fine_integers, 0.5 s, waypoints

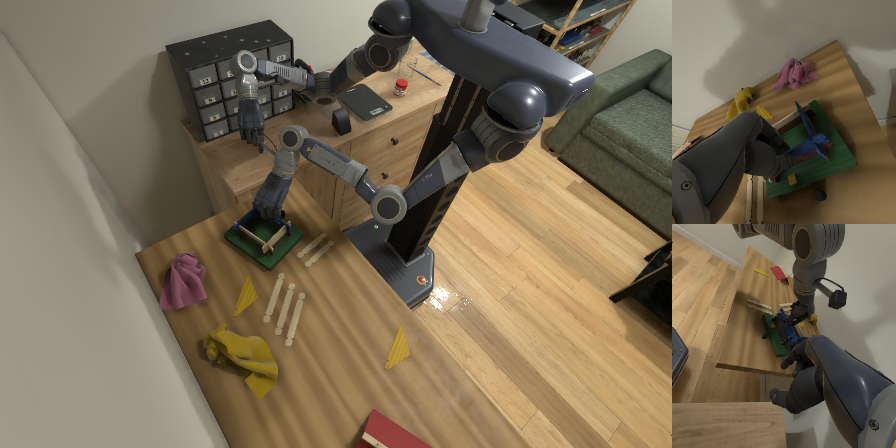R 465 -300 132, 5 15 -99, 34 93 16, 21, tips 15 22 124, 15 72 126, 6 43 74, -10 40 66, -21 39 60. L 550 -81 86, 0 0 -100, -90 -43 -1, 0, tips 15 -39 125, 16 -55 126, 6 -44 74, -10 -40 66, -21 -39 59. Base. Camera 777 496 904, -37 -44 -82, -83 55 8
46497,-30012,13239,5431,30589,2466,2101,1532,2173,12441,1522,7201,12589,639,4348,7411,-1015,4016,6620,-2117,3866,5960,55002,-8079,8556,-26529,16723,-22,0,1512,-3880,12500,1617,-5516,12611,604,-4399,7397,-993,-4011,6577,-2119,-3905,5929,0,0,0

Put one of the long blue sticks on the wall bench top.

46516,-29997,13232,5304,30595,2504,2076,1540,2177,12442,1513,7211,12586,635,4342,7414,-1023,3972,6618,-2087,3869,5965,54951,-8041,10205,-26529,16722,-19,0,1506,-4394,12361,1717,-5091,12546,604,-4403,7072,-999,-4018,6447,-2119,-3905,5729,-28,0,1
